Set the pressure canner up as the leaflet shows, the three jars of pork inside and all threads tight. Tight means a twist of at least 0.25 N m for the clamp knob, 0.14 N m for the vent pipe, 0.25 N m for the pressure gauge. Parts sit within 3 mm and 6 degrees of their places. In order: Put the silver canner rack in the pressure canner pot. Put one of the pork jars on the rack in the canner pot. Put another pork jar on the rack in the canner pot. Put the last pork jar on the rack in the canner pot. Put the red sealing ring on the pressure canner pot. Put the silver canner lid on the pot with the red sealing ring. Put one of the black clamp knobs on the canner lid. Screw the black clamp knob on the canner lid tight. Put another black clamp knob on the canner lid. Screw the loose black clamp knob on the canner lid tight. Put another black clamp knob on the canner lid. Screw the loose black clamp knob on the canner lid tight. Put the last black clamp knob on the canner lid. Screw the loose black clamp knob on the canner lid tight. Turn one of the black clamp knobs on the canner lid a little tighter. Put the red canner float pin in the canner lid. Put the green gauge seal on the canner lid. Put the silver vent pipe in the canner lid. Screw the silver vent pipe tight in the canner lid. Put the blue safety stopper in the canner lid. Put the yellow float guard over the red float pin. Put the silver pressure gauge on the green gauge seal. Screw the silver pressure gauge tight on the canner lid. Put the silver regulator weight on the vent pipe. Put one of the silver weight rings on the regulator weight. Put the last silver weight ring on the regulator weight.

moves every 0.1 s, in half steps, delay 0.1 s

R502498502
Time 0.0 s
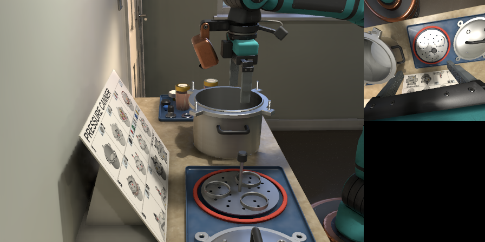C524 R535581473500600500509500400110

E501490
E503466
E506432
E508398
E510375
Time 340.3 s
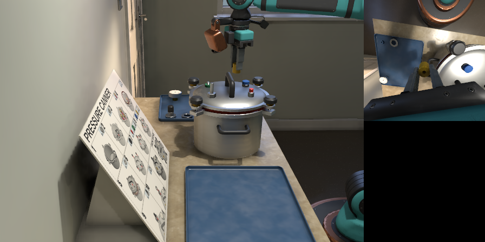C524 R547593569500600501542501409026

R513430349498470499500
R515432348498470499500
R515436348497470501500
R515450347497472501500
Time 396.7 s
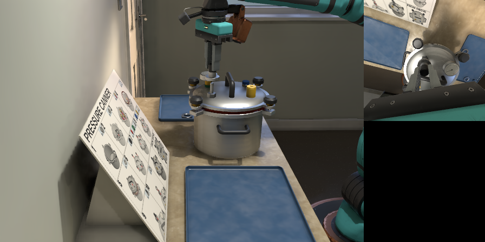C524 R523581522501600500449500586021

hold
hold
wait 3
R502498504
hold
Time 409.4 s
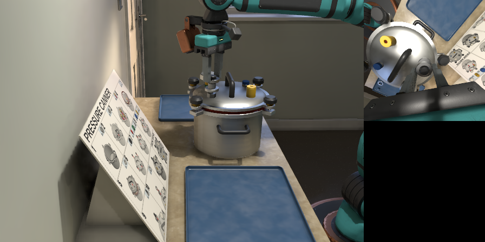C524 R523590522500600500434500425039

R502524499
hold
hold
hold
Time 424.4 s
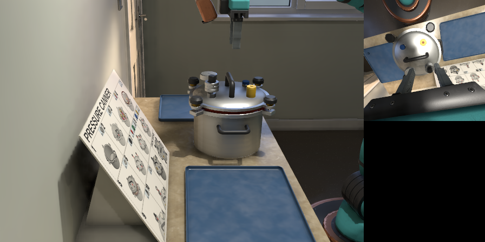C524 R538565525500600500502500400050

hold
hold
hold
hold
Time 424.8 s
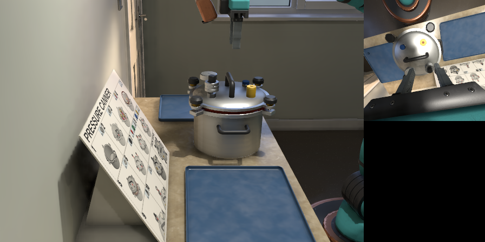C524 R538565525500600500502500400050

done
